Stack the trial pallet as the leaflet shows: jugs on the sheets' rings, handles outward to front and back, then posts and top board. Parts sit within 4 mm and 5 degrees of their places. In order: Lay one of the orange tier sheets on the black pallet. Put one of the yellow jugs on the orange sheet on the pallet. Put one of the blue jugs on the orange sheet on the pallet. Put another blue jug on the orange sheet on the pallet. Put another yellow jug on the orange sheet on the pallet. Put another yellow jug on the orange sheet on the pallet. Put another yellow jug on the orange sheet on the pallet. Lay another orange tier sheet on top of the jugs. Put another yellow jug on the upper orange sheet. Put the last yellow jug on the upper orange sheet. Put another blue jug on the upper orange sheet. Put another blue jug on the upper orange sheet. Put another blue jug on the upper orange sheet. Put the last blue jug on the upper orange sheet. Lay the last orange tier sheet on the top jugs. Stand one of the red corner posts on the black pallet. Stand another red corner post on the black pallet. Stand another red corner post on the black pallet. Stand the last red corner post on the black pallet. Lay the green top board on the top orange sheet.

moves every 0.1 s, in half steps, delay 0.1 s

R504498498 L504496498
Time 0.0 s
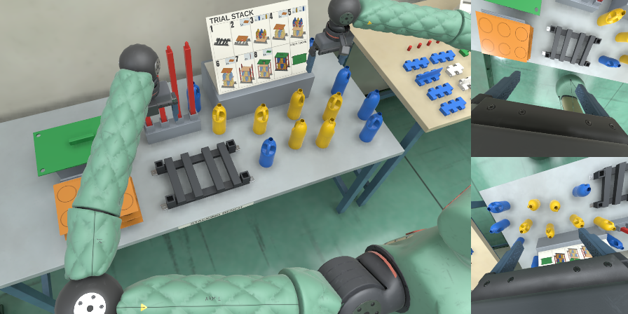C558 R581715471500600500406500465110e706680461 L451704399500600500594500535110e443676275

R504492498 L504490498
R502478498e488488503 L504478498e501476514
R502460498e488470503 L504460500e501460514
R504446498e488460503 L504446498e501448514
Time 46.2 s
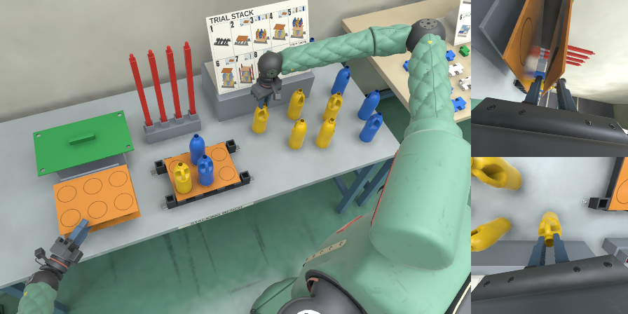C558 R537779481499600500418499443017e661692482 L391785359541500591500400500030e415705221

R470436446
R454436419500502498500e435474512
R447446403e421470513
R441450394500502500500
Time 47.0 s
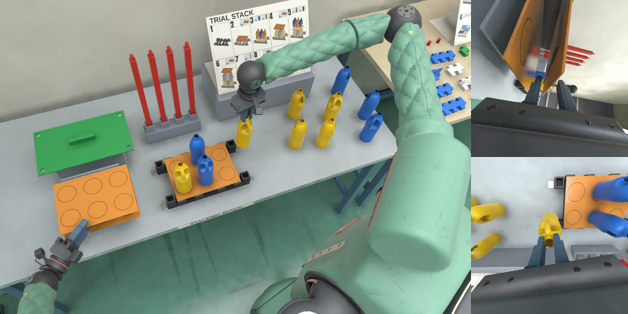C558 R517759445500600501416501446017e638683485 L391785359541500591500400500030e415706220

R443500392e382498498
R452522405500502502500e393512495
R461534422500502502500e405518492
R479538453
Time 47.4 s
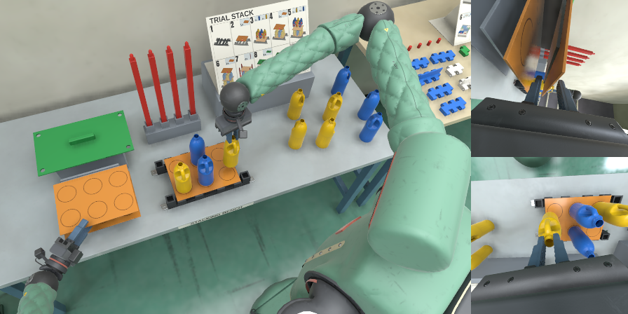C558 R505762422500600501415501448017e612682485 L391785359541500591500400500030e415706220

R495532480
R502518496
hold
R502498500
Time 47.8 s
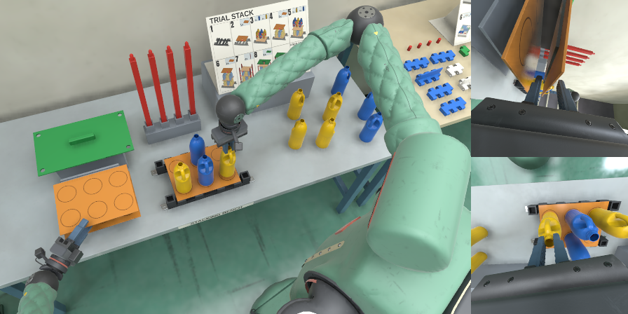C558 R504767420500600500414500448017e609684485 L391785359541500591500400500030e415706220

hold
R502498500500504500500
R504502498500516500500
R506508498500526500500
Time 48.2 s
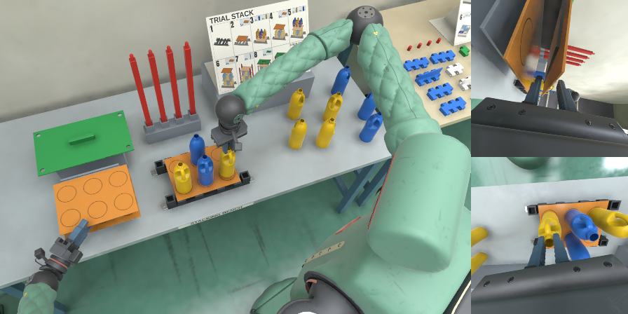C558 R503767420500600500412500452017e609685485 L391785359541500591500400500030e415706220

R506514498500526500500
R504512498500520500500
R502506498500512502500
hold
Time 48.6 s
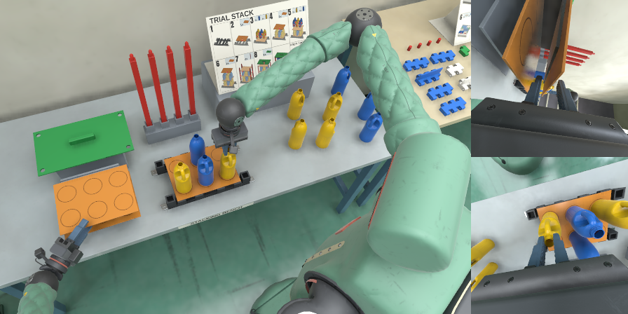C558 R504770419500600500406500465017e608686485 L391785359541500591500400500030e415706220

R504498500500500500500
hold
R502498500500500500540
R502498500500500500540
R502498500500500500540
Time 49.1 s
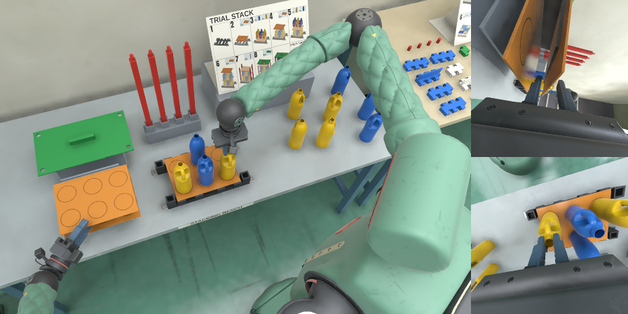C558 R504770419500600500406500466029e608687485 L391785359541500591500400500030e415706220

R504498500500500500540
R504496500500500500539
hold
R502498500
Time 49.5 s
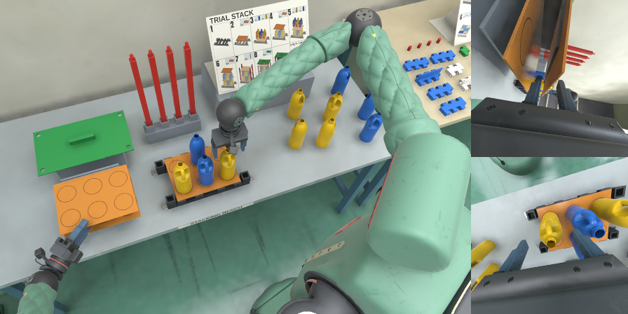C558 R504770419500600500406500466090e608687485 L391785359541500591500400500030e415706220

hold
R502494500
R502480500
R506464502500502502500e500482498
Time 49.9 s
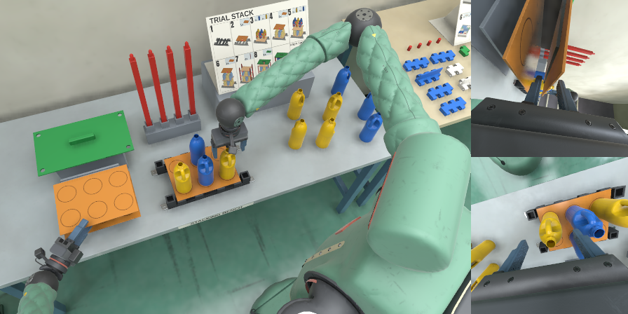C558 R504769419500600500406500466090e608687485 L391785359541500591500400500030e415706220

R517450509500518502500e514476499
R531446518500536500500e532478502
R548450527500558500500e554482504
R563458536500572500500e570488503
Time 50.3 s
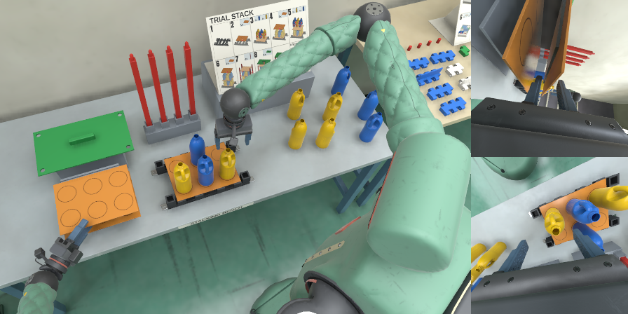C558 R508759422500600500401500484090e614681485 L391785359541500591500400500030e415705220

R569464541498578500500e580490501
R573472541500578500500
R577482543500578498500
R581490545500578498500
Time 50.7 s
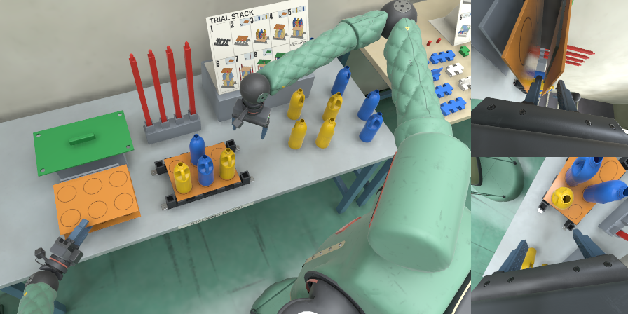C558 R522753430500600500408500540090e633679485 L391785359541500591500400500030e415706220

R581498547500578500500e594514490
R585504546500578500500e599512485
R583510547500576500500e595516482
R585516546500578500500e597526477
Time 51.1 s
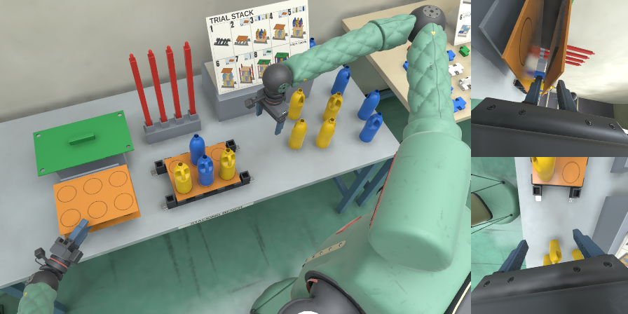C558 R540753440500600500446500584090e655681483 L391785359541500591500400500030e415706220

R579520547500576500500e584524474
R579526547500578498500e580524473
R573530545500576498500e574526473 Le495502516
R573532545500580500500e572524469
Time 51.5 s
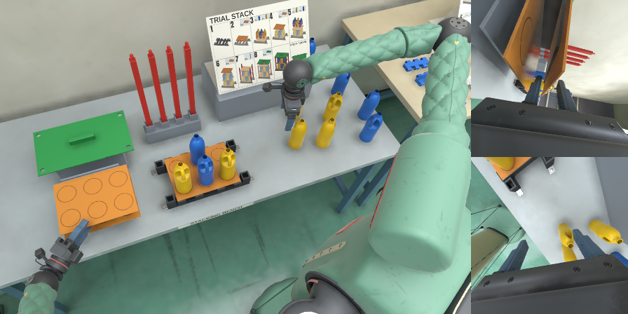C558 R556758450500600500499500600090e676686477 L391785359541500591500400500030e415706220

R571540545500580500500
R565544542502578500500
R557548538502570500500
R546550531500558500500
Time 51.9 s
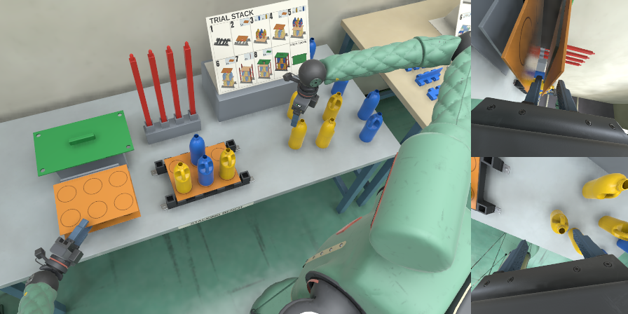C558 R570767460500600500554500584090e693692469 L391785359541500591500400500030e415706220

R529546518500536500500
R513534507500516500500
R504518502
hold
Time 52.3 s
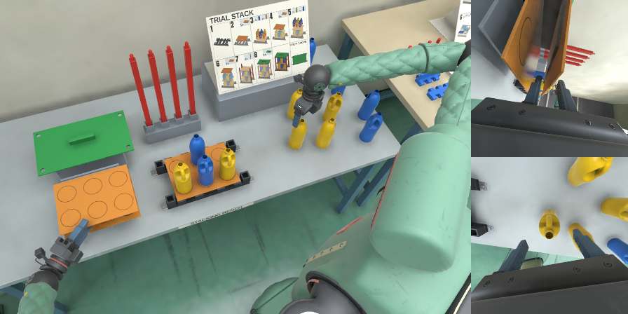C558 R575776463500600499572501569090e699695466 L391785359541500591500400500030e415706220

hold
hold
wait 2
R500498498
hold
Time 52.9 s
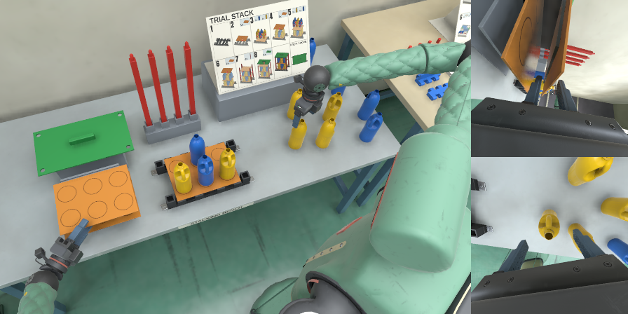C558 R575777463500600500572501569090e699695466 L391785359541500591500400500030e415706220

hold
hold
R500518500500500500460
R498534502500500500460e475500516
R500526502500500500460e479496513
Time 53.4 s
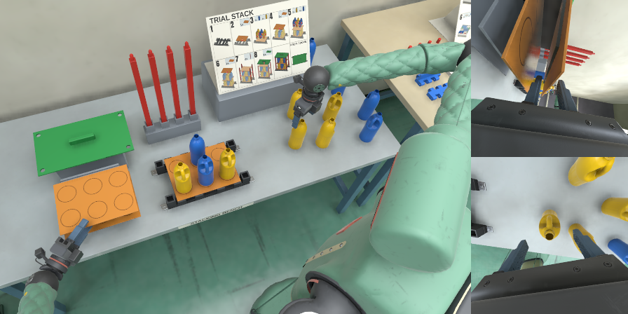C558 R574779463500600500572500569081e697695467 L391785359541500591500400500030e415706220

R502508500502500500460
R502498498502500500460
R502496498500500500460
R502496498500500500467
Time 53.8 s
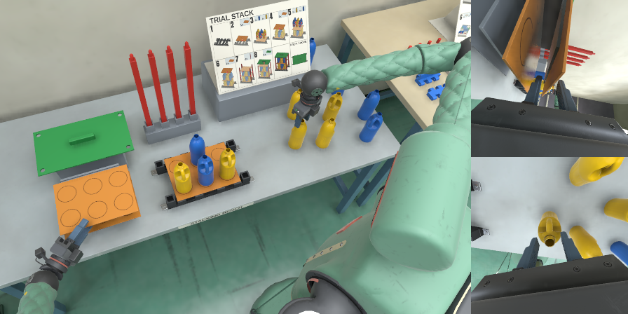C558 R574782464500600500572500569033e697695467 L391785359541500591500400500030e415705221

R502498500
hold
R502496500
R502480498
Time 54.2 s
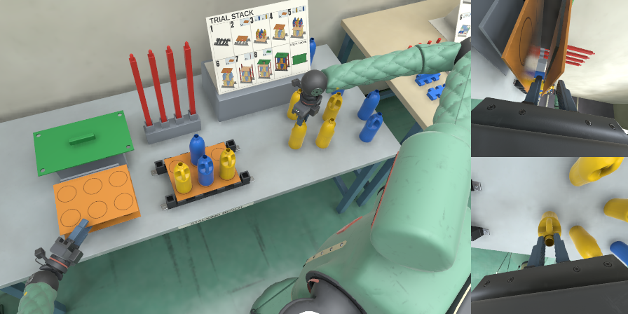C558 R574782464500600500572500569018e697695467 L391785359541500591500400500030e415705221

R496464496
R471448490500502500500
R443438484
R414440476500504500500
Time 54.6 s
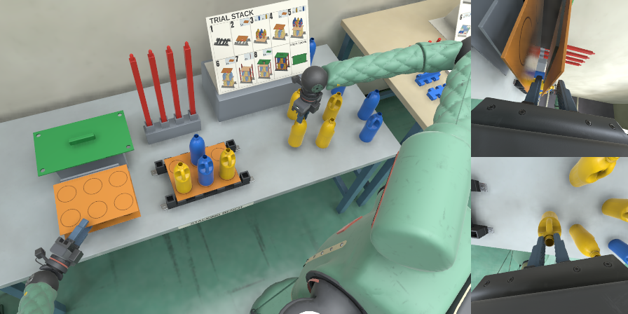C558 R572775463500600500572500569018e695694468 L391785359541500591500400500030e415705221

R398450471500506500500e381470554
R388456467500508500500e365466553
R387460465500508500500e367470547
R383460464500508502500e360474539
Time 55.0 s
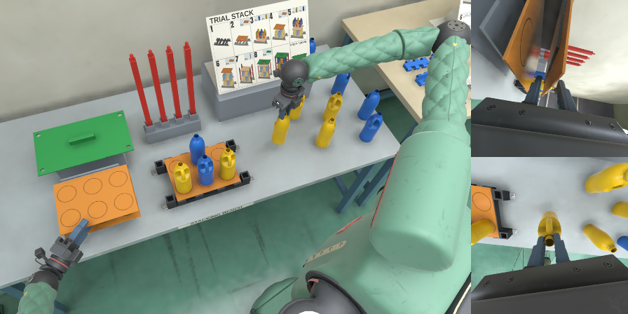C558 R551765457501600500575499566018e674688478 L391785359541500591500400500030e415706221

R383464462500508502500e356472532
R387474465500510502500
R385480466500510502500
R383496466500510500500
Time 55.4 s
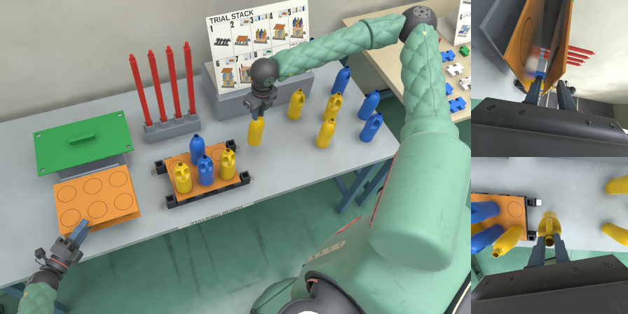C558 R526758450500600500579500561018e646682484 L391785359541500591500400500030e415705220

R386508470500510500500e360500503
R400524475500508502500e380504498
R422536479500506502500
R457540487
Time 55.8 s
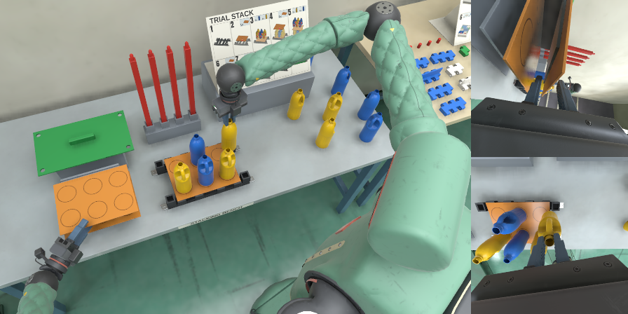C558 R501759443501600500583499555018e619681485 L391785359541500591500400500030e415705220

R486532497
R500518500
hold
hold
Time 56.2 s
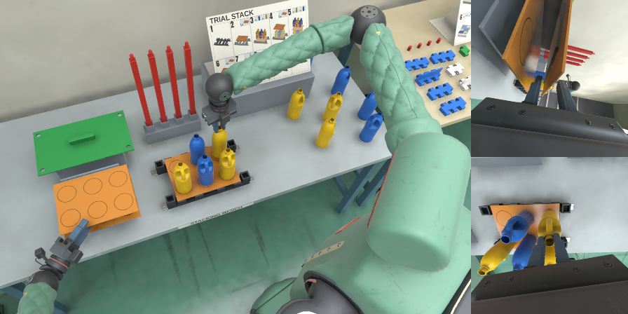C558 R495767441500600500584500554018e611684485 L391785359541500591500400500030e415705220

hold
R502506502
R502512502
R502514502
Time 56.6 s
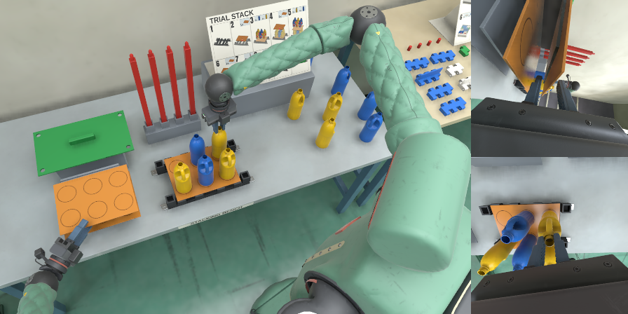C558 R495768441500600500584500554018e611685485 L391785359541500591500400500030e415705220

R500510500
R502504500
hold
hold
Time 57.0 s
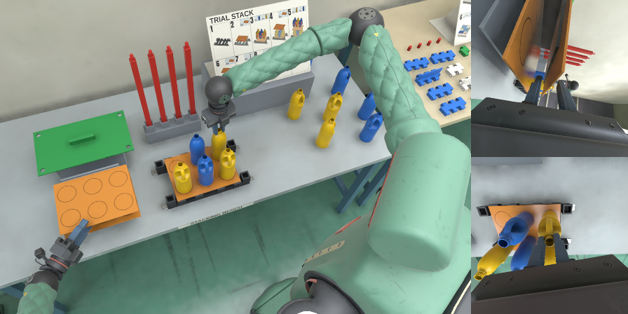C558 R495770441500600500584500554018e610686485 L391785359541500591500400500030e415705220

hold
R502500500500500500540
R502500500500500500540
R502500500500500500540
R504498500500500500540
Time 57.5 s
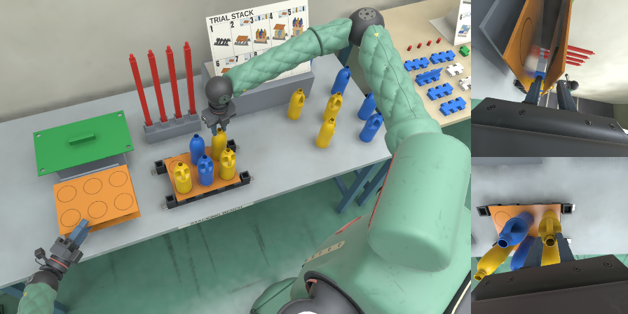C558 R495770441500600500584500554039e610686485 L391785359541500591500400500030e415705220

R504496500500500500532
hold
hold
hold
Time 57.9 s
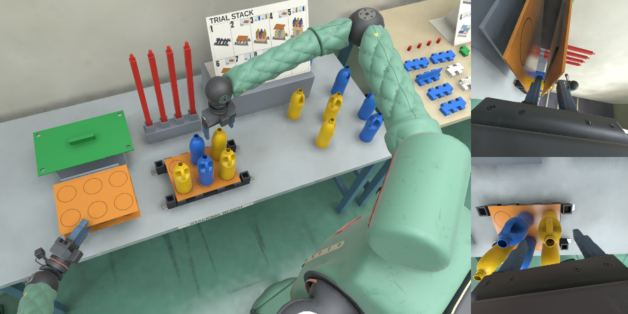C558 R495770441500600500584500554090e610686485 L391785359541500591500400500030e415705220

R502488500
R502472500
R513454507500508502500
R529446518500518502500
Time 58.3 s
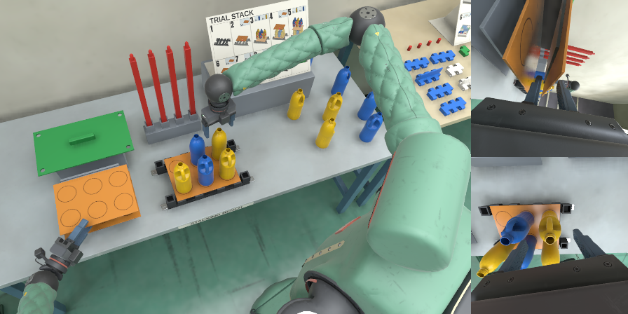C558 R495766442500600500584500554090e611685485 L391785359541500591500400500030e415705220

R554448532500534500500e552478503
R575458549500548500500e576484503
R590468562500558500500e596494502
R599480568498562500500e602502497
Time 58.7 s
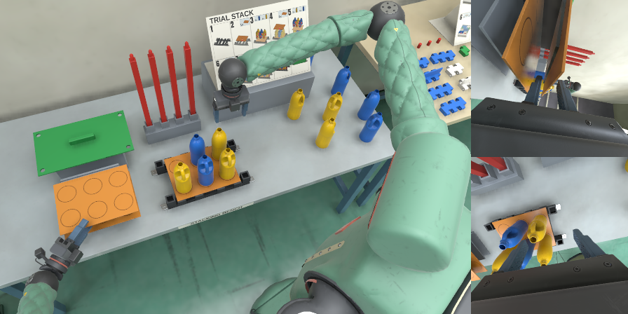C558 R507757450499600500596500528090e624680486 L391785359541500591500400500030e415705220

R599488570498562498500e600506493
R601496571500562498500e600512489
R601504571500562500500e603518485
R601510571500560500500e599520481
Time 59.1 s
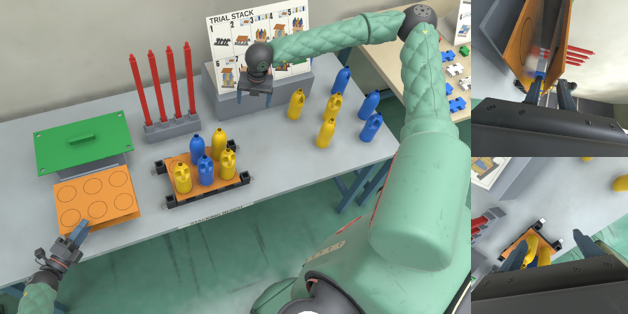C558 R528755465500600500598500482090e649681484 L391785359541500591500400500030e415705220

R601516571500558498500e589520478
R601520571500558498500e585520476
R597522572500558500500e578524475
R595524572502558500500e572520473 Le495504516
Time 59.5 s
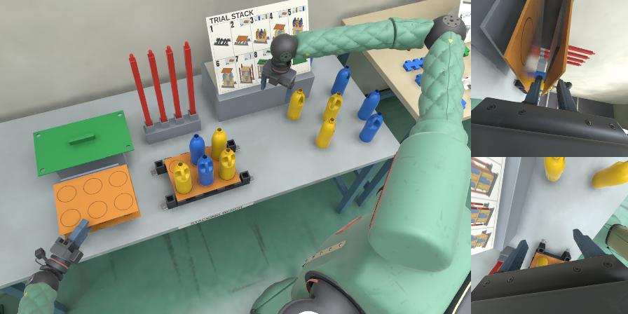C558 R548759480500600499582500442090e672686478 L391785359541500591500400500030e415706220

R597532572502560500500e566524472
R593532568500560500500e558524472
R586538564500558500500e550514475
R572548553500550500500
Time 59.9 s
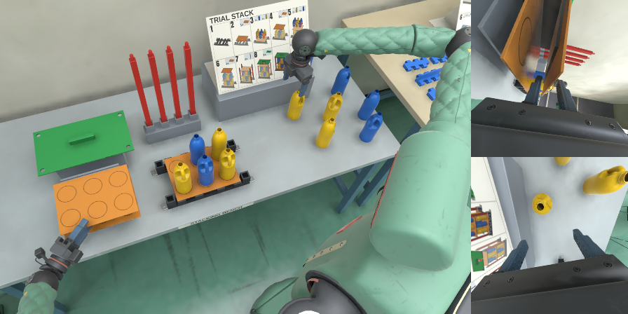C558 R568766495500600500549500413090e689690471 L391785359541500591500400500030e415705220

R549546537500534500500
R527542518500518498500
R508528505
R502510500502502500500
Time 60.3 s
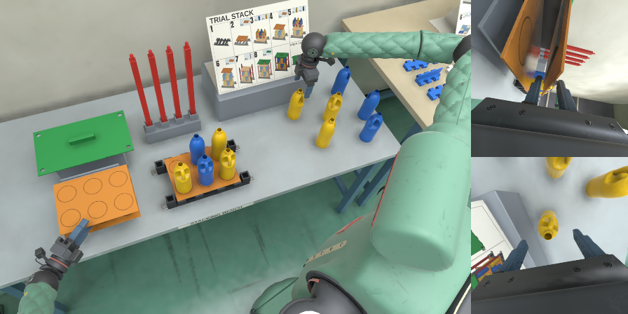C558 R577777502500600499529499404090e696693468 L391785359541500591500400500030e415706220

hold
hold
hold
hold
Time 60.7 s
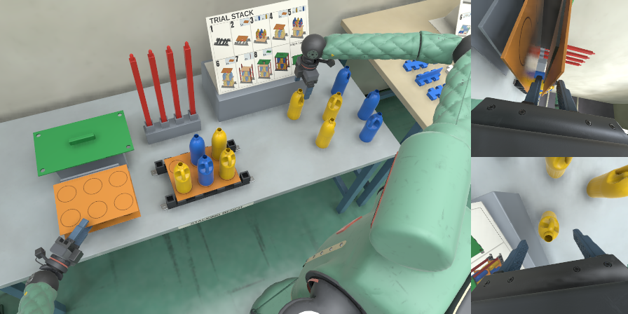C558 R577777502500600500528500404090e696693468 L391785359541500591500400500030e415706220

R498518500500500500460
R496534498500500500460
R498526498500498500460
R500506498500498500460
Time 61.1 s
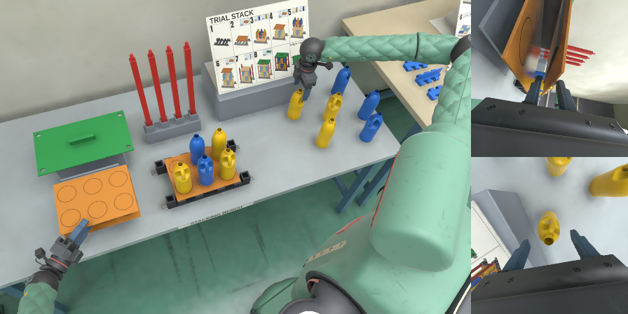C558 R576781502500600500528500404069e695694468 L391785359541500591500400500030e415706220

R502498498500500500460
R502496498500500500460
R502496498500500500460
R500498498500500500475
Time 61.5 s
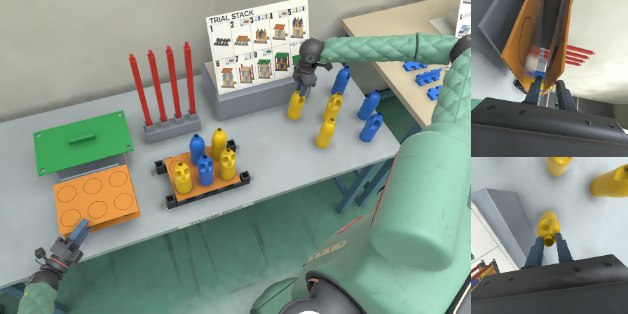C558 R576782502500600500529500404019e694694469 L391785359541500591500400500030e415706220

hold
R502494500
R502480500
R498460496
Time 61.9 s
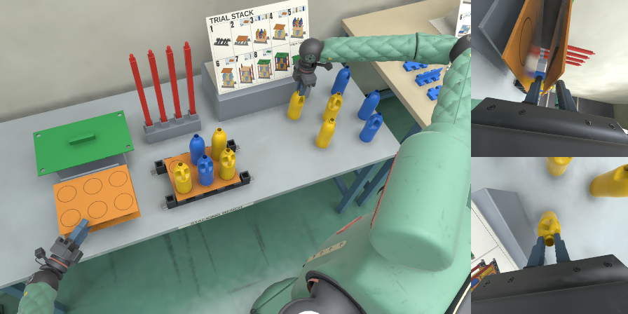C558 R576781502500600499529499404019e694694469 L391785359541500591500400500030e415706220

R481432489500496500500
R463412480500490500500
R438404468500484500500e448472528
R421410459500480500500e428468535
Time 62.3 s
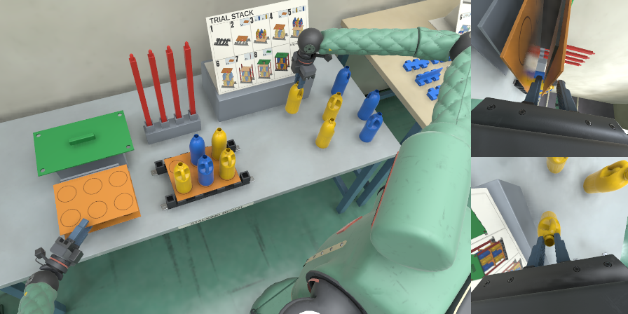C558 R571767500500600500534500406019e693692469 L391785359541500591500400500030e415706220

R409422454500478500500e418462538
R402430450500476500500
R396432447500472500500
R398442447500470500500
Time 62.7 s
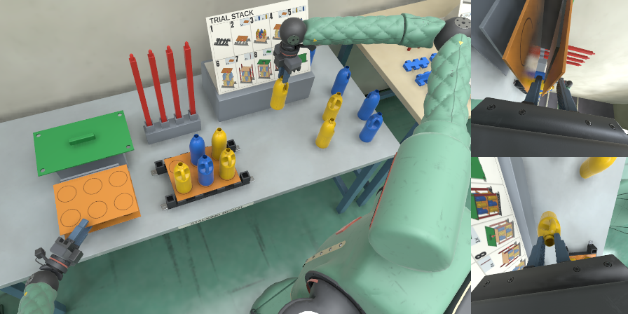C558 R550751490500600500549500413019e679685476 L391785359541500591500400500030e415706220

R398450447500470502500
R394450445500468502500e382468528
R392454445500466500500e379468524
R392456445500464500500e377472518
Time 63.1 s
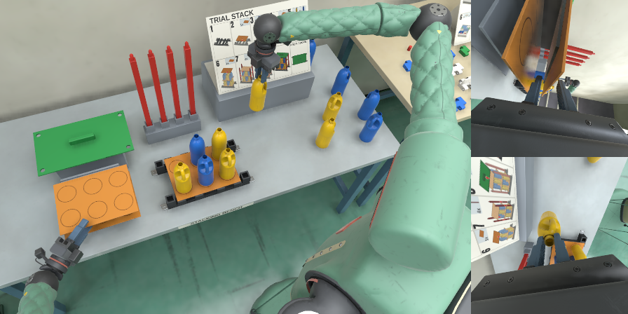C558 R528740479500600500568500426019e658678482 L391785359541500591500400500030e415706220

R392462445500462502500e375478512
R392462443500460502500e374478506
R392466443500454502500e370480501
R392470443500450500500e367484495
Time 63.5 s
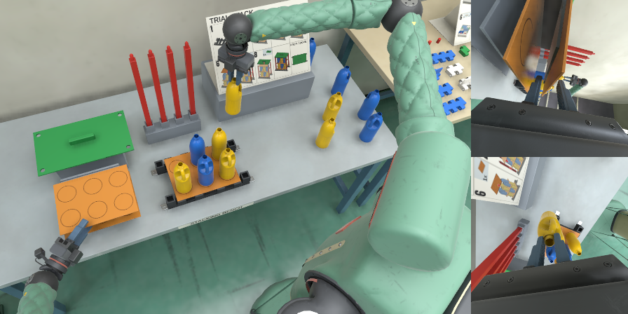C558 R504733467500600500586500449019e633672484 L391785359541500591500400500030e415705220

R394474443500446500500e371490491
R398480445500444502500e377496486
R402484442500438502500e381500482
R408490440500434502500e382506478
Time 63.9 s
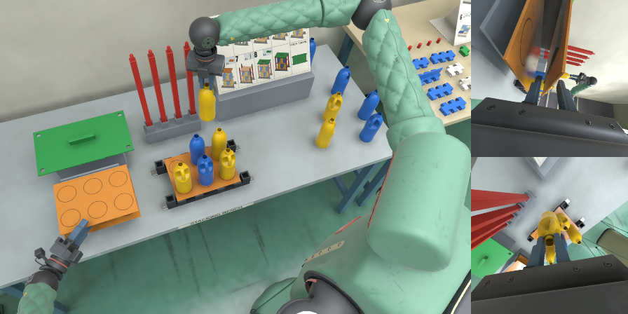C558 R481728455500600500599500487019e609668482 L391785359541500591500400500030e415705220

R416496439500430502500e390512475
R422500437500426502500e396514473
R433506432500422500500
R445516431500422500500
